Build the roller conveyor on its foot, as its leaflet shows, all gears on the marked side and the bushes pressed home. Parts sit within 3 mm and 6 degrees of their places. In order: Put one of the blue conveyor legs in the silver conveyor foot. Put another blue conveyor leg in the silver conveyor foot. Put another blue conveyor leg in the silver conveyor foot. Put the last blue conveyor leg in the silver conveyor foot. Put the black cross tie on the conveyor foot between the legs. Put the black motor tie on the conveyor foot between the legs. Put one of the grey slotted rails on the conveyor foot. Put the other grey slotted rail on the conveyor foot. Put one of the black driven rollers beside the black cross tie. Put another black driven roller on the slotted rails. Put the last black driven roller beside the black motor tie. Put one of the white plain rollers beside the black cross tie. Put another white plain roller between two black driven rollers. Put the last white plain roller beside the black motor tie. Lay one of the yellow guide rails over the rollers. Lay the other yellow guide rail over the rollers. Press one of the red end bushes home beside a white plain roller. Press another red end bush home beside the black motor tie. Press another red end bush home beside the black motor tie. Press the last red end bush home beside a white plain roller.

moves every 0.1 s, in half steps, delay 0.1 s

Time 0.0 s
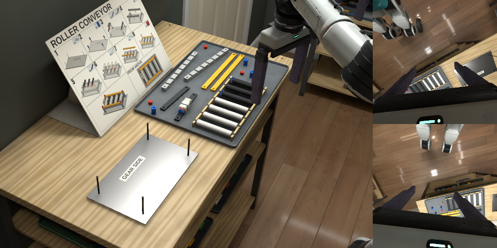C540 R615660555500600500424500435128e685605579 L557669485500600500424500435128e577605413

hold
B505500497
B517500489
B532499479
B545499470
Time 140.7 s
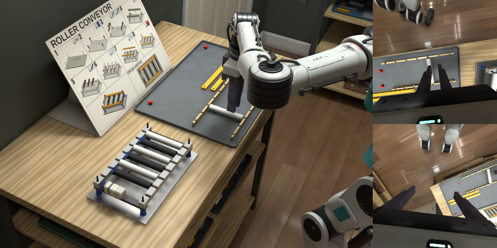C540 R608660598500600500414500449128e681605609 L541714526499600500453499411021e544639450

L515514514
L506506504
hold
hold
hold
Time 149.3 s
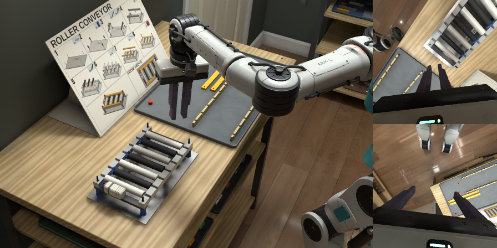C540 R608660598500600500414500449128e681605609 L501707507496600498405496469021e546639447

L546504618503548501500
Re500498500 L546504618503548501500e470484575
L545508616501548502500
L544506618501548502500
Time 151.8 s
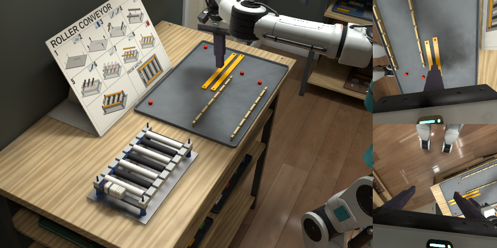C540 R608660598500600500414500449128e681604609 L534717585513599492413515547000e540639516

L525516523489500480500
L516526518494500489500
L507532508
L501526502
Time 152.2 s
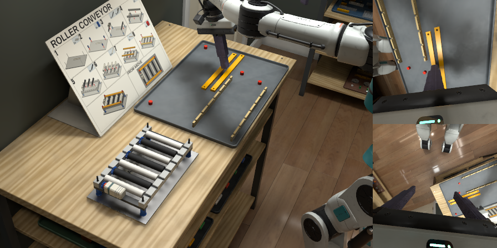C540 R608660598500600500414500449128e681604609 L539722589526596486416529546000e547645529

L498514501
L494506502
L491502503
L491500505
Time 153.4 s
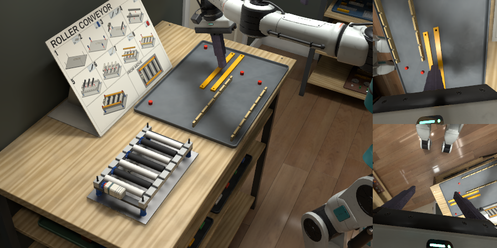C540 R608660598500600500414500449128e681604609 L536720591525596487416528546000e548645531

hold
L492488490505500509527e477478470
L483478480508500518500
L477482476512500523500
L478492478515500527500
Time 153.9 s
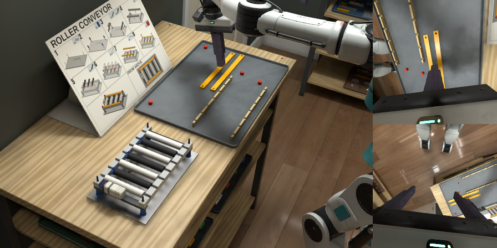C540 R608660598500600500414500449128e681604610 L534718589518598490414521546000e544640524

L478494480515500527500
L482494483514500523500
L487496485510500516500
L490496489505500509500
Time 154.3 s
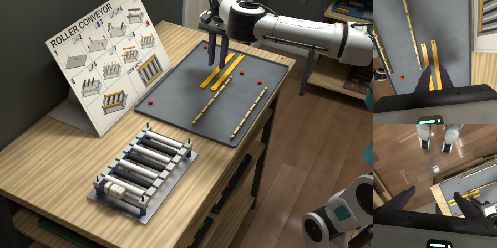C540 R608660598500600500414500449128e681604610 L530716584498600501412498547027e538637510

L494498494
L499500498501500502500
hold
hold
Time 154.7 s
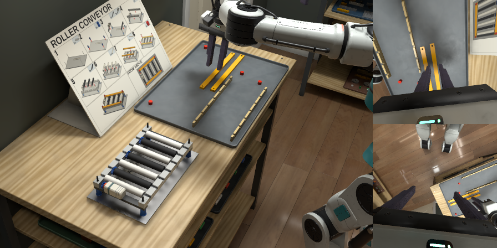C540 R608660598500600500414500449128e681604610 L529716583494600504412492547027e537636506

hold
hold
hold
L504500511497500497497
L508504523496500493500
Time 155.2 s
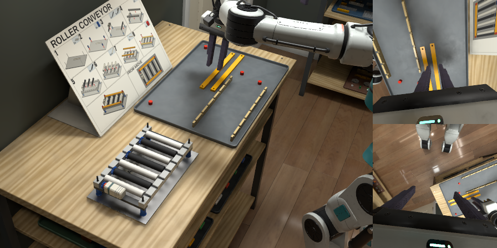C540 R608660598500600500414500449128e681604610 L529716583494600503412493547027e537636506

L510524530495500491500
L510544528497502492500
L508546516499502496500
L502534506
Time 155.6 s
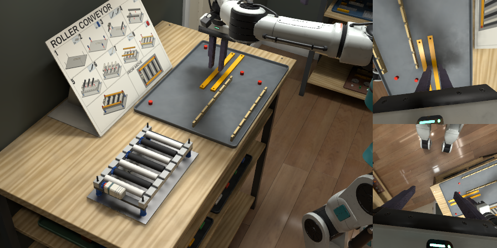C540 R608660598500600500414500449128e681604610 L531722589500600500412500548024e539639515

L501518502
hold
hold
hold
L499498498500500500476
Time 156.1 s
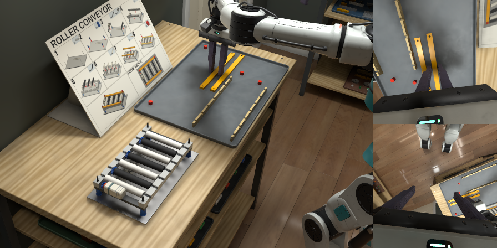C540 R608660598500600500414500449128e681604610 L531726589500600500412500548024e540642516

hold
L500500500
hold
L501500502
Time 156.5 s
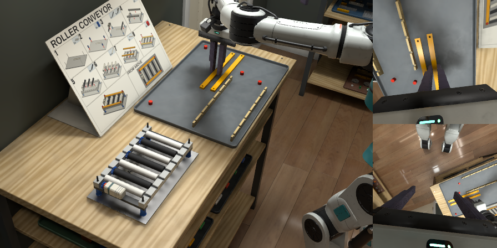C540 R608660598500600500414500449128e681604610 L531726589500600500412500548015e540642516

L500490500
L500478500
L499456498
L497440491
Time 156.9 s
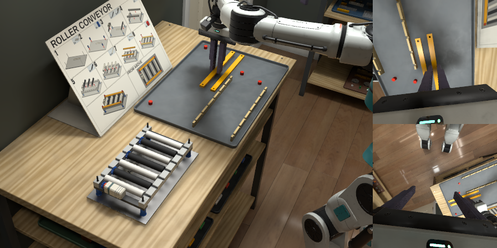C540 R608660598500600500414500449128e681604610 L531723589500600500412500548015e540641516

Re500500500 L485434456e484466453
L473442420e477468419
L465464396499498498500e478480398
L463484384
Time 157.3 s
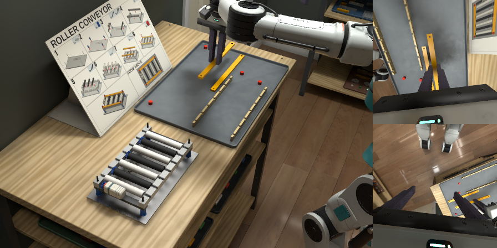C540 R608660598500600500414500449128e681604610 L528710580499600501412499548015e537634505

L462490382
L460492382
L460494382
L460494382
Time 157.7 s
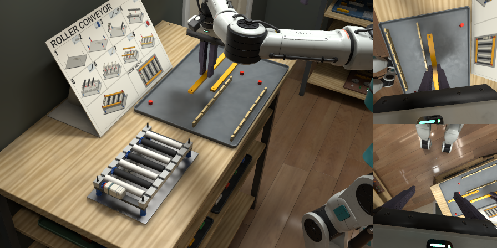C540 R608660598500600500414500449128e681604609 L519707554500600501412500547015e535634480

L460494382
L462496382
L462498382
L460500382498498501500
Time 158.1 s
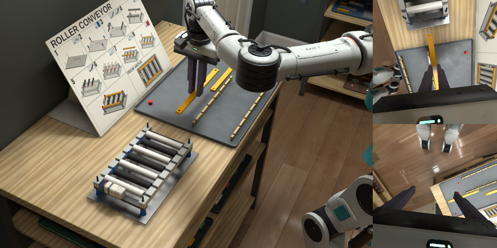C540 R608660598500600500414500449128e681604609 L511706528500600501412500547015e540637458

L460500382
L460500382
L460502382
L460502382e538514456
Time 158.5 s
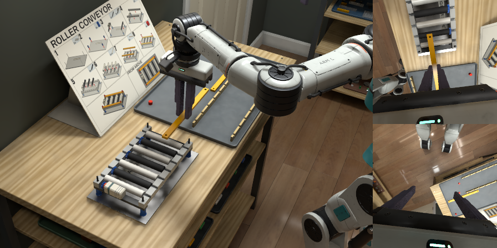C540 R608660598500600500414500449128e681604610 L502706502500600500412500547015e549638443

L461500384
L462502386
L463502390
L467500403
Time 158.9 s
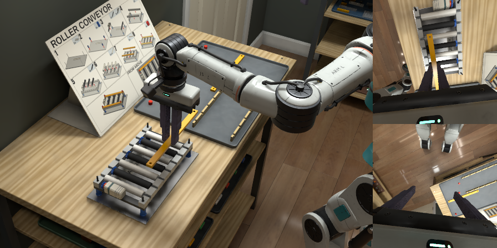C540 R608660598500600500414500449128e681604610 L493706473500600500412500547015e557641433

L476500430
L485500456
L494500481
hold
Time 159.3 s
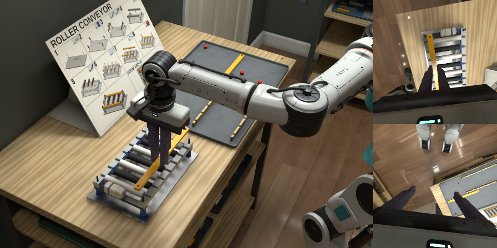C540 R608660598500600500414500449128e681604610 L489706460500600500412500547015e558640432

L498500501
hold
hold
hold
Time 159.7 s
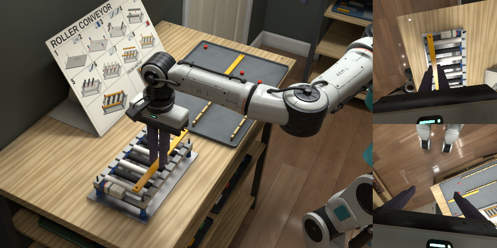C540 R608660598500600500414500449128e681604610 L488706459500600500412500547015e558640432

hold
L511504494
L519508487
L517510488
L510512492
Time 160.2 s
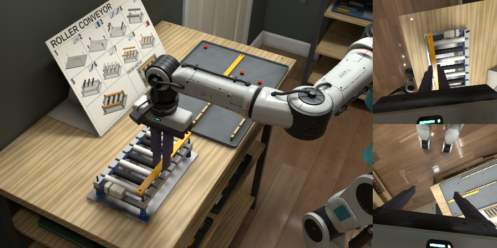C540 R608660598500600500414500449128e681604610 L491708457500600500412500547015e561641429

L504514499
L500516500
L500520500
L500524500e502510499
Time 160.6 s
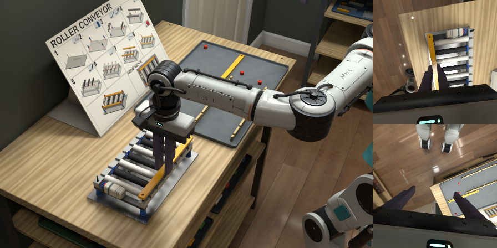C540 R608660598500600500414500449128e681604610 L492710457500600499412500547015e561641429

L500516500
hold
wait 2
L499502498500500500513
hold
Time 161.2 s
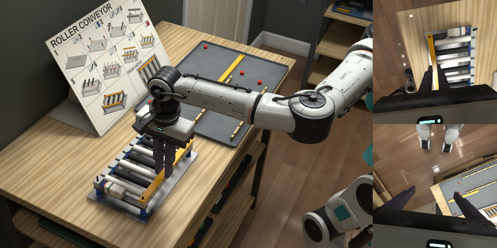C540 R608660598500600500414500449128e681604610 L492713457500600500412500547015e561642429

hold
hold
hold
hold
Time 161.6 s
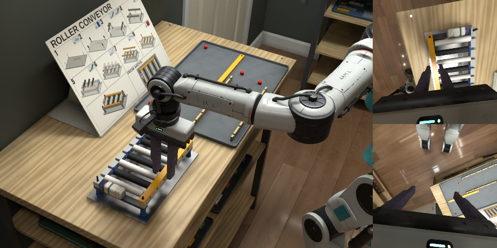C540 R608660598500600500414500449128e681604610 L492713457500600500412500547028e562642429

L500492500
L499478503
L507468521
L520464554
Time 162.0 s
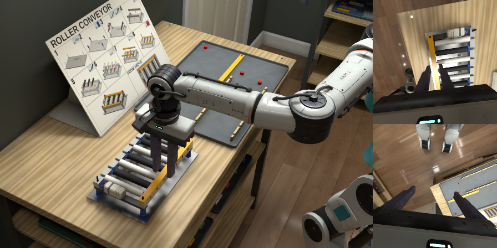C540 R608660598500600500414500449128e681604610 L492711457500600500412500547028e562642429

L532472582498500501500
L539488603496500501500
L542498612496500501500
L543500614496500501500
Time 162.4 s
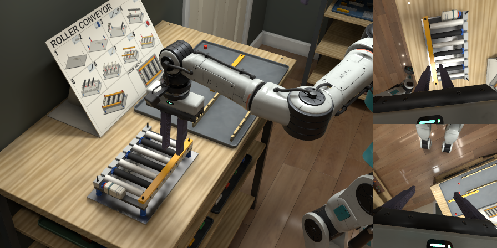C540 R608660598500600500414500449128e681604609 L498705473499600498411500547028e560641430

L545502614496500501500
L545502616496500501500
L543504614
L543504614498500501500
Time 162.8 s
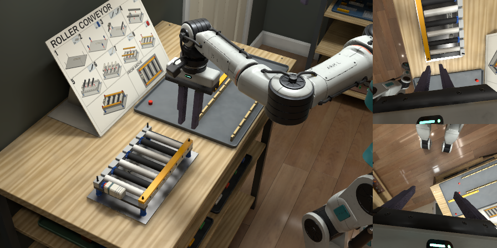C540 R608660598500600500414500449128e681604610 L508706499497600495411500546028e551638440

L545504614496500501500
L545504614496500501500
Re500498500 L543506614496500501500e461488598
L542506612497500503500e468484606
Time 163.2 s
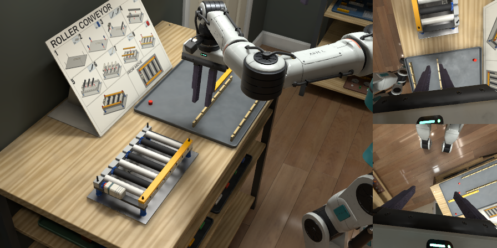C540 R608660598500600500414500449128e681604609 L517707524496600491411500546028e541637458

L542504612497502503500
L545506614496502501500
L543508614496500501500
L543508614497500503500
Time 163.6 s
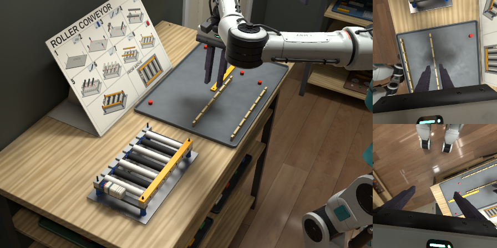C540 R608660598500600500414500449128e681604609 L527708549494599488412500547028e535634483

L545506614
L544510612499500503500e527496618
L540516607
L536522602
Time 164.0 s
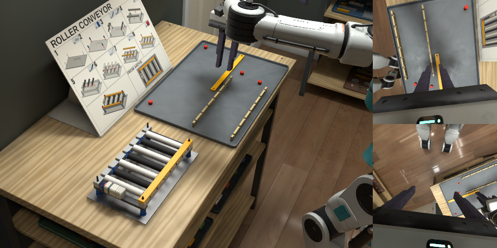C540 R608660598500600500414500449128e681603609 L537710577492598484412501547028e540635517

L531526578
L519522551
L507514527
hold
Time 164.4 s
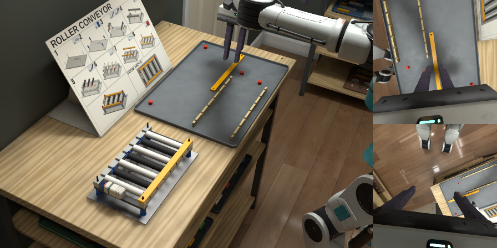C540 R608660598500600500414500449128e681603609 L543715592492598484412500547028e546637528

hold
L500500500
hold
hold
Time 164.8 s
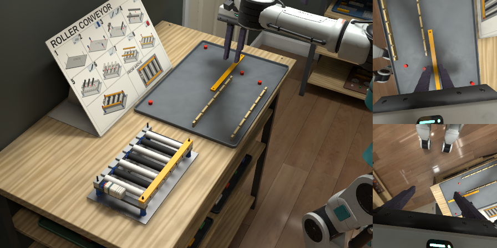C540 R608660598500600500414500449128e681603609 L543716593492599485412500547028e546638529

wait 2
L499508498
L499518498
L499532498
L499542498
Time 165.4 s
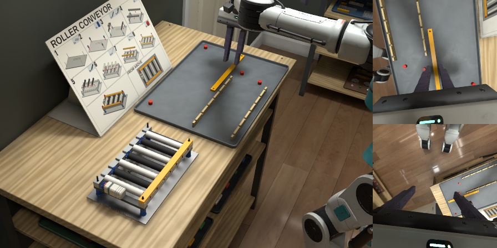C540 R608660598500600500414500449128e681604610 L543718593492599485412500547028e546639529

L499538498
L498524501
L500510500
L500502500
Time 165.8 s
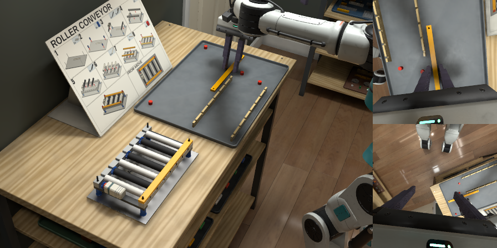C540 R608660598500600500414500449128e681603610 L543725593492599485412500547028e547643529

hold
hold
L500500500500500500472
hold
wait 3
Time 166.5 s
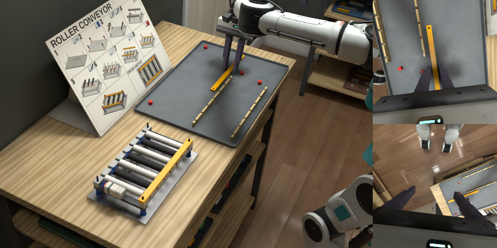C540 R608660598500600500414500449128e681603610 L543725592492599485412500547018e547643529

hold
L500498500
L500490500
L500476500
L499456498
